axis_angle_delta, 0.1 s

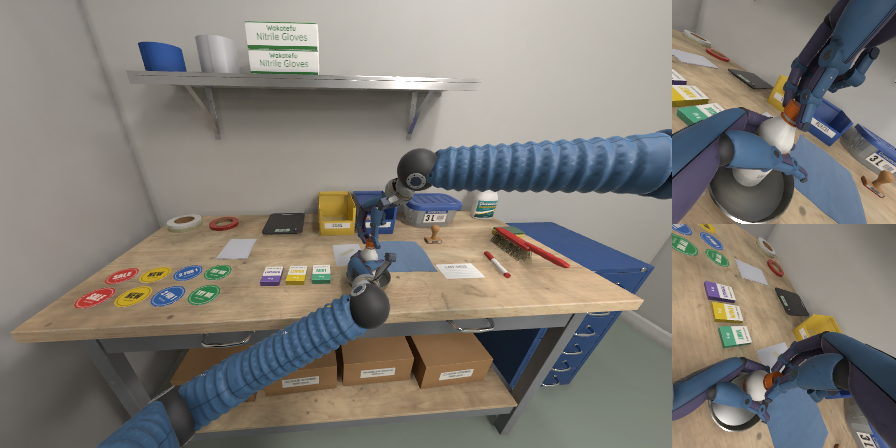R 696 -154 138, 0 -1 -100, 85 53 0, 22, tips 12 26 145, 24 63 142, 6 63 142, -9 36 58. L 713 -186 60, 67 -70 -26, -72 -69 0, 23, tips 15 -19 147, 23 -62 140, 6 -52 141, -11 -63 137. Camera 159 -10 443, 90 -7 -42, -7 -100 1

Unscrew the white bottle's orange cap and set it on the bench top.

right position: 0.2 -0.1 -0.1; rotation: 0.03 0.03 1.00 19.5; gripper: 0.7; thumb: 0.5 3.2 -0.3; index: -0.3 -1.7 -0.6; middle: 0.0 -1.6 -0.7; ring: 0.0 0.0 0.0
left position: 0.0 0.0 -0.1; rotation: -0.14 -0.99 0.09 0.4; gripper: 0.8; thumb: -0.1 -1.9 -0.1; index: -0.1 0.9 -0.2; middle: 0.0 0.6 -0.2; ring: 0.0 0.4 -0.2
